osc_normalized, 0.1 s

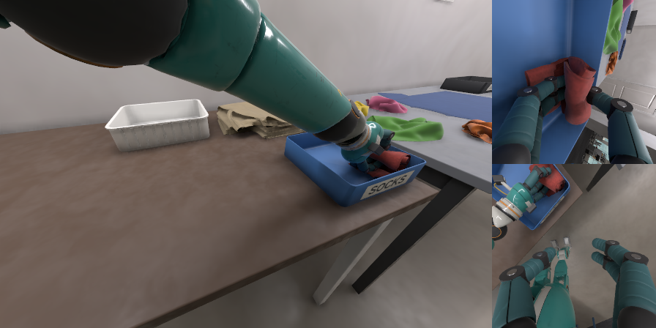R 415 -316 281, 0 1 -100, -20 -98 -1, 55, tips 0 -37 145, 12 35 147, -12 35 147. L 585 -266 39, 45 -73 -52, 27 -44 86, 13, tips 0 17 145, 12 -14 146, -12 -14 147. Base. Head 8 35. Camera 195 12 257, 81 11 -57, 14 -99 0

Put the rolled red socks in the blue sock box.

[0.000, 0.000, 0.000, 0.000, 0.000, 0.000, 0.13, 0.000, 0.000, 0.000, 0.000, 0.000, 0.000, 0.000, 0.000, 0.000, 0.000, -0.002, 0.000, 0.008, 0.001, -0.001, 1.00, 0.000, 0.000, 0.000, 0.000, 0.000, 0.000, 0.000, 0.000, 0.000, 0.000, 0.000, 0.000, 0.000, 0.000]
